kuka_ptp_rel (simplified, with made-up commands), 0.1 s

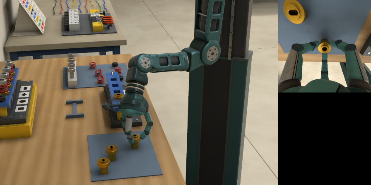R joints 38 -2 99 27 -67 135, 376 -171 890, 0 0 -100, -100 -6 0, 34, tips 0 -25 152, 22 13 152, -23 13 152. Torso joints 832. Base. Camera 1592 364 1627, -84 -36 -40, -38 92 -1

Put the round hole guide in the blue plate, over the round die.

PTP_REL {A1 -0.04, A2 0.27, A3 3.41, A4 -0.56, A5 -3.28, A6 1.74}
GRIP(19.7)
